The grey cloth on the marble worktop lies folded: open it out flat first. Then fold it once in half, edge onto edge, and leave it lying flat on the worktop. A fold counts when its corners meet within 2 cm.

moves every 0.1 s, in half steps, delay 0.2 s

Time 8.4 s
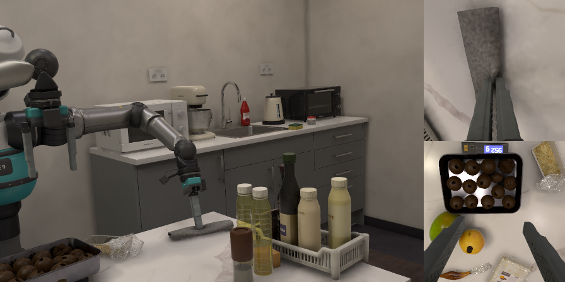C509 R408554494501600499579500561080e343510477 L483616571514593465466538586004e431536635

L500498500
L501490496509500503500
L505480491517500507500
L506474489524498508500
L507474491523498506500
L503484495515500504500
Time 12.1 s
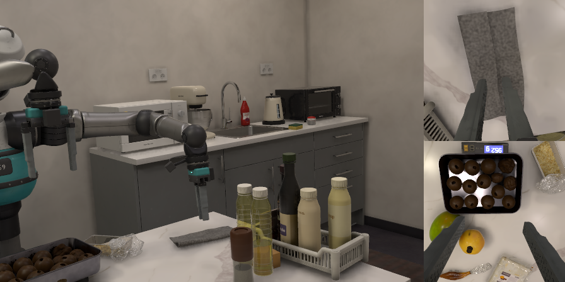C509 R408554494501600499579500561080e343510477 L487606561506599487463515592020e441541620

L492518515507490503491
L491524520509488505500
L491530518509490505500
L496538511
L498542502
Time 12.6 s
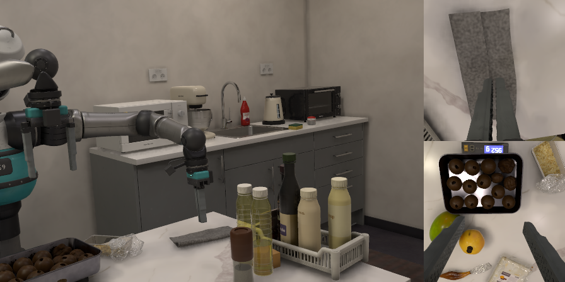C509 R408554494501600499579500561080e343510477 L485610564504600492456508590004e441542619

L500534500
L500520498500500500513
L501508496
L501504494500500500522
L503504493
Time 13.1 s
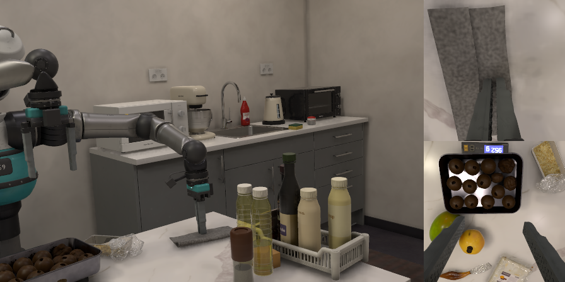C509 R408554494501600499579500561080e343510477 L485618565503600494455507589013e442544618

L503504493500500500518
L503504493
L503504495500500500517
L503504493
L503504493500500500518
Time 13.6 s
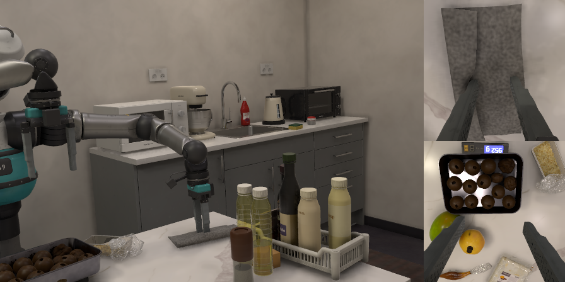C509 R408554494501600499579500561080e343510477 L486617562504600493455508589047e442545616

L503504493
L503504495500500500509
hold
L502496500
L502478498
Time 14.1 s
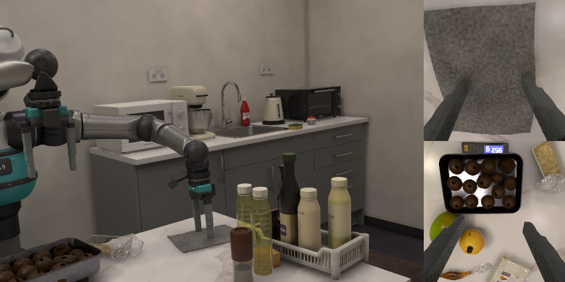C509 R408554494501600499579500561080e343510477 L487617561503600494455507589074e443545614

L502460498500506500496
L502456500502516500500
L502462500502528498496
L502466500502534498500
L500468502502536500495
